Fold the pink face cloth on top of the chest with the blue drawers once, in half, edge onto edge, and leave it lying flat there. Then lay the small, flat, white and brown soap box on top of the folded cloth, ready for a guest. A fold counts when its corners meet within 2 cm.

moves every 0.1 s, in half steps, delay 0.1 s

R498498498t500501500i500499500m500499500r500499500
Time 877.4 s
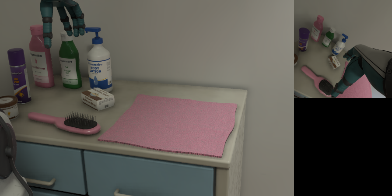C523 R444556487500600500531500595096t515488623i521606624m504606625r487607622e432459376

R510502500t500512501i500488501m500488500r500488500
R528510505t500511501i500487501
R556520510t500515501i500486501m500488500r500489500
R578530513t500513500i500488500m500488500r500489500
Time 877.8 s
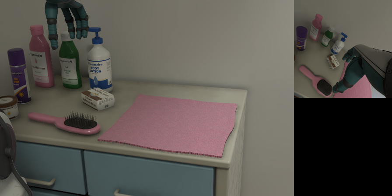C523 R450559488500600500532500595079t515500624i521592625m504595625r488595622e433460379

R591536517t500513500i500488500m500488500r500488500
R601540517t500512500i500490500m500488500r500488500
R605540518t500512500i500489500m500488500r500488500
R603540517t500510500i500493500m500488500r500488500
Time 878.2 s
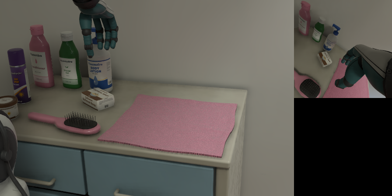C523 R470567492500600500532500595049t515515624i521579626m504580625r488581622e439462390

R605540520t500507500i500494500m500495500r500495500
R603540517t500502500i500496500m500496500r500495500
R603540517t500499500i500498500m500499500
R601540519502502498500t500505499i500496499m500496499
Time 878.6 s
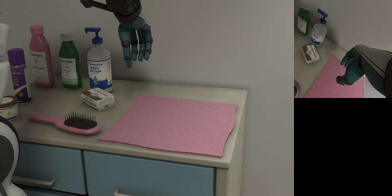C523 R492576496500600500531500595037t515521624i521572626m504573625r488573622e454466400

R603542519t500501500i500499500m500499500
R599538519t500505499i500497499m500499499
R603540517t500499500i500501500m500501500
R601540519
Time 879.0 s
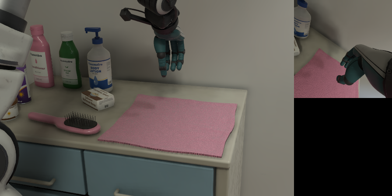C523 R514585500500600500532500595031t515524624i521570625m504571625r488572622e472475406

R601540519
R603540519500502500500
R603540517
R599538519
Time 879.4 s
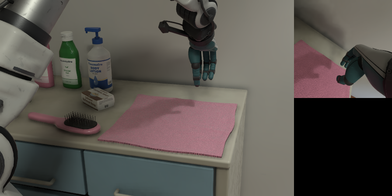C523 R535594504499600500533501594034t515523624i521571625m504572625r488572622e488486411

R591534517
R578528515
R552518508
R532510505
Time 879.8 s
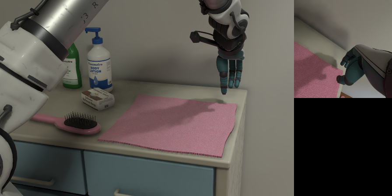C523 R552601507499600500533501594034t515523624i521571625m504572625r488572622e498497414

R514504502
hold
hold
hold
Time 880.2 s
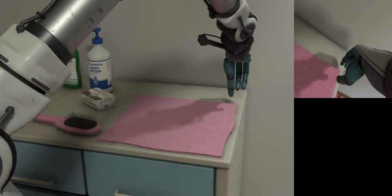C523 R554602507500600500533500594034t515523624i521571625m504572625r488572622e500499415

hold
hold
R496494498
R494492498
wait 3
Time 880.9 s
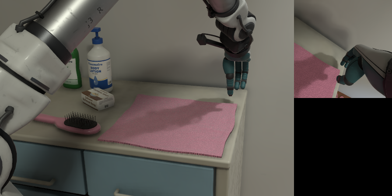C523 R553601507500600500533500594034t515523624i521571625m504572625r488572622e499498415

R498514504
R498534508
R498542508
R500532504
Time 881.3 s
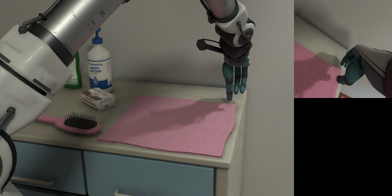C523 R554607508500600500533500594034t515523624i521571625m504572625r488572622e501502416

R498526502
R498522502
R498520500
R498520500
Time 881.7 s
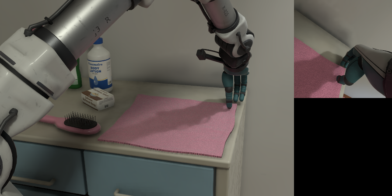C523 R554613509500600500533500594034t515523624i521571625m504572625r488572622e503505418

R498510498
hold
Rr500497500
Rt500504500i500498500m500499500r500495500
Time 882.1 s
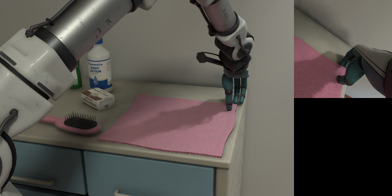C523 R554613509500600500533500594034t515523624i521571625m504572625r488571622e504505418

Rt501510498i500495499m500498499
R496504496t501519496i500490498m500495499
R496502494t503528491i499485496m500492498
R496500492m500492498r500498500
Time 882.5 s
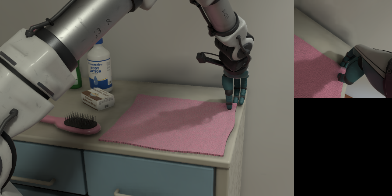C523 R554614508500600499533501594011t516539620i521562623m504567624r488567622e504505418

R494498492t502515495i500490498m500493499r500496500
R494496492t501512496i500490497m500494499r500495500
R496496492i500489497r500496500
R496498492t501514494i499487496m500495499r500496500
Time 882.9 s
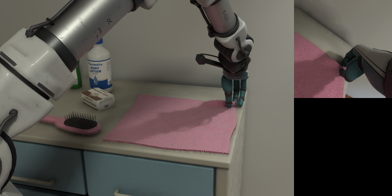C523 R553614507500600500533500594002t517543620i521561624m504561623r488562622e504505416

R496498492m500495499r500496500
R494498492t501515494i499486496
R496498490i500486495m500495499r500497500
R496500492t502516493i500485495m501495499
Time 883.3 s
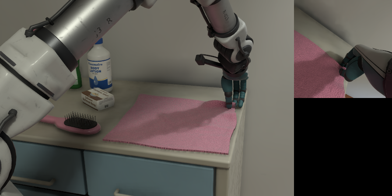C523 R553614506500600500533500594001t516544620i520560624m504559623r488558622e504504415

R496500492t502517492i500484494m501494498r500498500
Rr500498500
R494496494m500494498
R492476488
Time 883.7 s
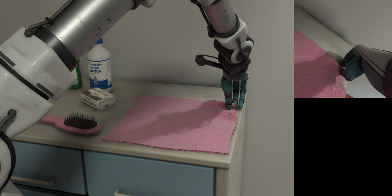C523 R552613505500600500533500594001t517544621i521560625m505558624r488556622e504503414

R489452478i499484494
R487430466t502518492m500494498r500499500
R485422457i499483494
R484420451
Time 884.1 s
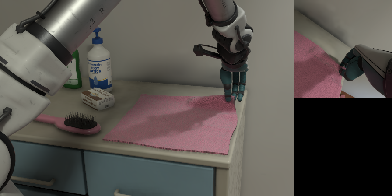C523 R550602499500600500533500594000t517544621i520560625m504558624r488555622e500494408

R480424449t502519491m500493497r500499500
R478426441i500482493
R476432437r500499500
R474446433t502520491m501493497
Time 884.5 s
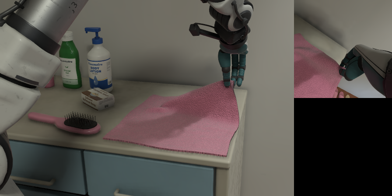C523 R546588487500600500533500594000t517543621i522559625m503557624r488554622e492483396

R474464429
R476498431r500499500
R480530441
R482552449t501520490i497482493
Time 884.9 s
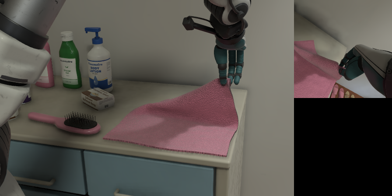C523 R542587474500600500533500594000t518544622i523560625m504557624r488553622e489478386

R482556451m500493497
R482558451
R483554455
R485544463t502521490i500481493m501493497
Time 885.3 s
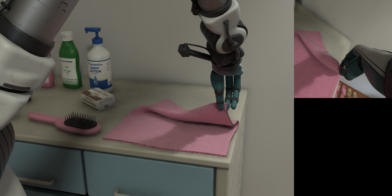C523 R538599465500600500533500594000t516544622i520560626m503557624r488553622e496482379

R487532474r500499500
R493516484
Rm501492497
Ri499481492
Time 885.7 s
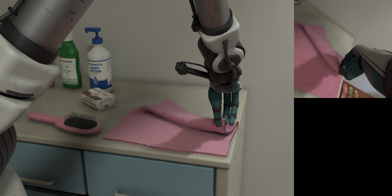C523 R537604461500600500533500594000t517543622i521559626m504556625r488552622e499484376

Rr500499500
Rt501522489
hold
R498498498
R500510492
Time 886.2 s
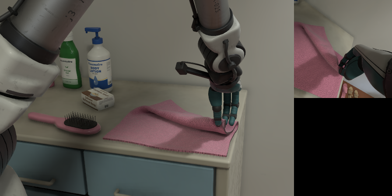C523 R537604461500600500533500594000t517543622i524558626m504556625r488551622e499484376

R506522486500502500500
R509528484500504500500
R509524484500504500500
R502514490
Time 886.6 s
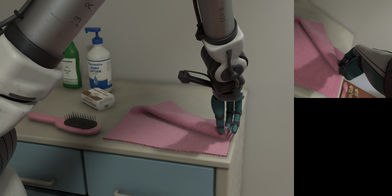C523 R539609459500600500535500594000t517543622i524558626m504556625r488551622e503487374

R500504496500502498500
hold
hold
hold
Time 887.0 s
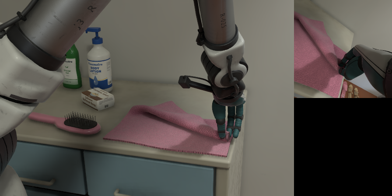C523 R539610458500600500536500593000t517543622i524558626m504556625r488551622e503487374

hold
R498494498t501520491i496484494m500493497r500501500
R498490498t499505497i497495497m500501499r499508500
R498488498t498487501i498508499m500511500r500517501
R498486500t499479502i499513499m500515500r500520501
R498480500t499477503i499514500m500514500r501513500
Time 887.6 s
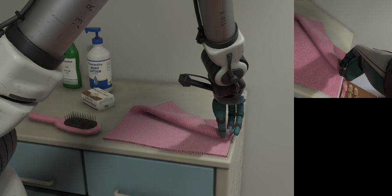C523 R539609458500600500536500593015t515534623i522564625m504565625r487566623e502486374

R498474500t500486502i499509501m500507501r500506499
R496458502t500496500i500502500
R492446508500504500500i500499500
R483448525500512500500t500501500m500499500
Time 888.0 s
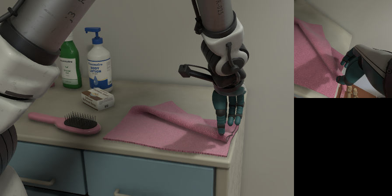C523 R539602459500600500537500593036t515522624i521572625m504572626r487572622e496482375

R472462545500520500500
R464480561500526500500
R462494565500528500500
R462500567500528500500
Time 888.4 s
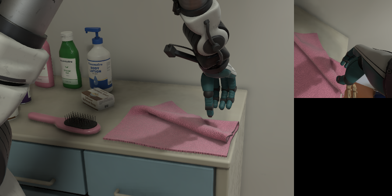C523 R533597470500600500552500586035t515522624i521571625m504571626r487572622e484476391

R464500561500526498500
R466500557500524498500
R468500557500524498500
R470500553500524498500
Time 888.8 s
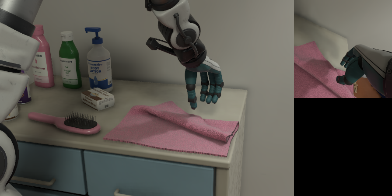C523 R527598483500600500566500575035t515522624i521571625m504571626r487572622e470476410

R466502555500524500500
R466502555500524500500
R468502555498522498500
R464500561498524498500
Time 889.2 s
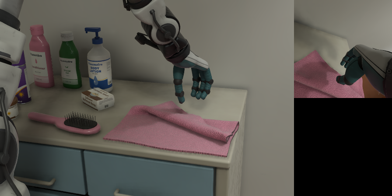C523 R521599494499600500578501563035t515522624i521571625m504571626r487572622e450480429

R460502567500528498500e367568600
R457502575500532498500e367584594
R459502577500534498500
R457502575500532498500
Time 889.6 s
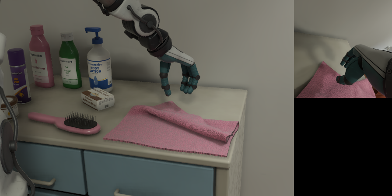C523 R513600509499600500589501545035t515522624i521571625m504571626r487572622e424496448

R464500559500524498500
R477500535500516498500
R492498514
hold
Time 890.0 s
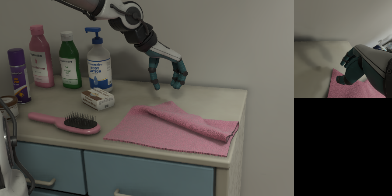C523 R508601518500600500594500533035t515522624i521571625m504571626r487572622e411509456

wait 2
R500496498
hold
R502498498
R502498496
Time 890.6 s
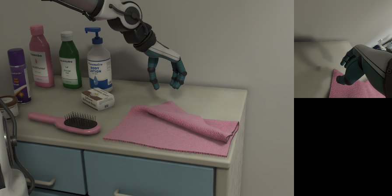C523 R508600518500600500594500533035t515522624i521571625m504571626r487572622e411509456

hold
R500496498
hold
R500500498
R500514496500502500500
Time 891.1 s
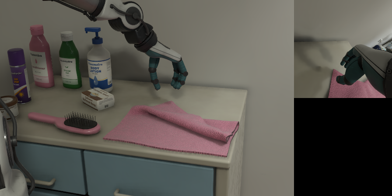C523 R509601518500600500594500533035t515522624i521571625m504571626r487572622e412509456

R500532494500504500500
R500540496498504500500
R500534496
R500528496500502500500
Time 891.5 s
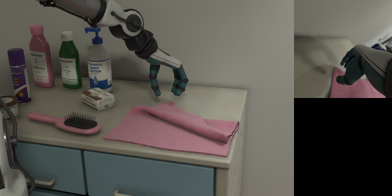C523 R509607517500600499595500531035t515522624i521571625m504571626r487572622e412513459

R500522496
R498522498
R498520498
R500512498
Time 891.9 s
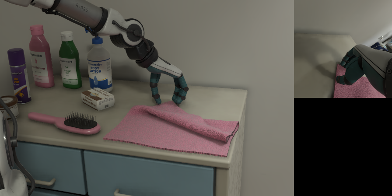C523 R509613517500600500595500530035t515522624i521571625m504571626r487572622e413515460

Rm500501500
Rt500501500
hold
Rt500505500i500496500m500496500r500495500
R496504498
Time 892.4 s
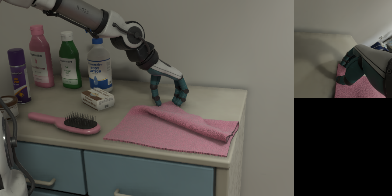C523 R509613517500600500595500530034t515521624i521571625m504570625r487571622e414515460

R492504496i500496500r500495500
R490504496t500506500i500496500m500496501r500495500
R490504496i500496500m500496501r500495500
R492504496t500504500i500496500r500495500
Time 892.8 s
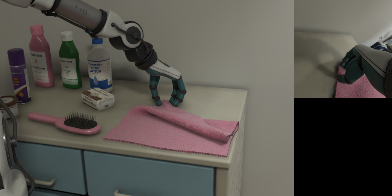C523 R508613517500600500595500530023t514527624i521565625m504564625r487564622e412515460

R492504496t501505500i500496500m500495500r500494500
R492504494t501505500i500496500m500495500r500495500
R490504494i500496500m500495500r500494500
R490504496t500505500i500496500m500496500r500494500
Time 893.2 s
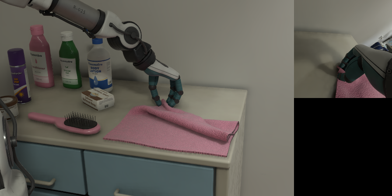C523 R507613516500600500595500530013t515532624i521561625m504558625r487558622e411514460

R490504496t500505500i500496500m500496500r500494500
R490504496t500504500i500495500m500496500r500494500
R492504496t500504500i500495500m500496500r500494500
R494504496t500504500i500495500m500496500r500495500
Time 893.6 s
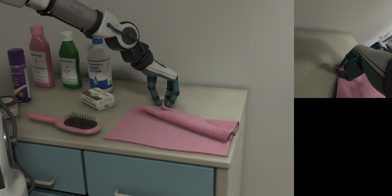C523 R506613516500600500595500530005t515536624i521557626m504555625r487550622e410514459

R494502496t500505500i500494499m500495500
R490488486t500504500i500493499m500495500
R485472475t500501499i500492498m500500499
R481454467t501514496i499492497m501496498
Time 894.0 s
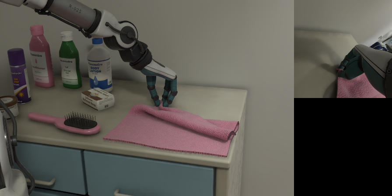C523 R504611514500600500595500530004t515534626i521553626m504553626r487547622e409511457

R477446463500496500500t503527490i499487494m501492496
R475446457500488500500t504536484i498482492m501489495
R474452453500480500500
R474460449500470500500
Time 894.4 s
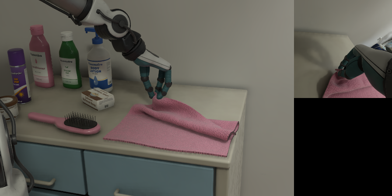C523 R499601505500600500593500537001t515537625i521552626m504553626r487547622e408498447

R470468447498460500500
R468476445500454502500
R466484447500450502500
R468494453500452500500
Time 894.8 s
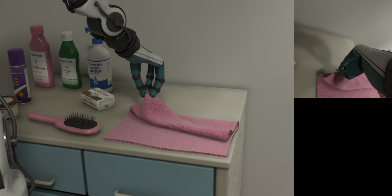C523 R493597495500600500577500564000t516537625i521552626m504552626r487547622e425477428

R465502461500454500500
R465512471500456502500
R467516473500458502500e598488453
R469520477500460502500e583498467
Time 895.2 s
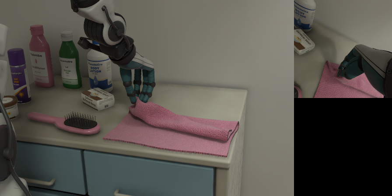C523 R487599488501600499553500585000t516537625i521553626m504552626r487547622e446471414

R471520481500464502500e571502476
R478514485500474502500e557504484
R486508492500486502500e532504491
Re516502499
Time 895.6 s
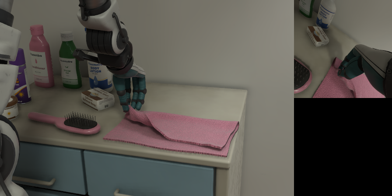C523 R482602485501600500536500593000t517537625i521553626m504552625r487547622e456471410

hold
hold
hold
hold
hold
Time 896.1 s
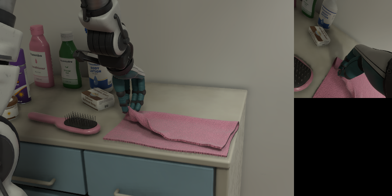C523 R482603485500600500536500593000t517537625i521553626m504552625r487547622e457471410

R496498500
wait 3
R496498498
R492508494
R486518490
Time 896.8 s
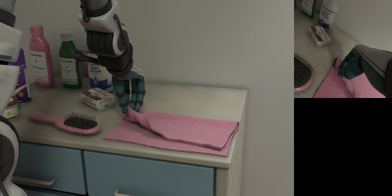C523 R481603485500600500536500593000t517537625i521553626m504552625r487547622e457471410

R482524487
R482524487
R484522487
R486518490
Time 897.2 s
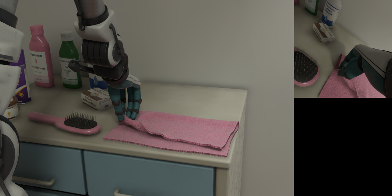C523 R479609483500600500536500593000t517537625i521553626m504552625r487547622e457473414

hold
R496502496
hold
hold
hold
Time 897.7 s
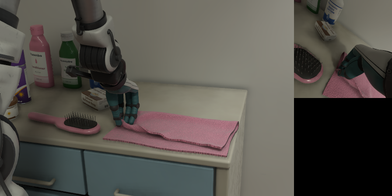C523 R478610482500600500536500593000t517537625i521553626m504552625r487547622e457473415

R496496494t502529487i499484493m500493496r500502500
R494496488t500512494i500501499m500504499r500507500
R493496480t498492498i499513499m500514500r499517500
R493498478t497484500i499517500m500519501r500519500
R491496474t498481501i498515499m500517500r501514500
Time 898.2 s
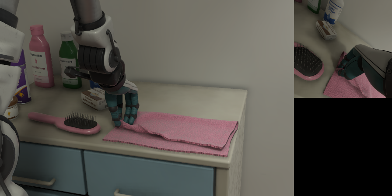C523 R477610480500600500536500593008t516537623i522559626m504560625r487558622e457473413

R491496472t499488501i499511500m500510500r501509500
R489496470t500496500i499504500m500503500r500506500
R491496470
R491496470t500501500i500499500m500499500
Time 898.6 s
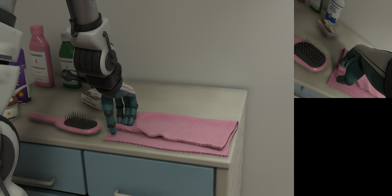C523 R475610474500600500536500593037t515521624i521573626m504573626r487571622e456471410

R491494470
R491492474
R491488476
R493480482
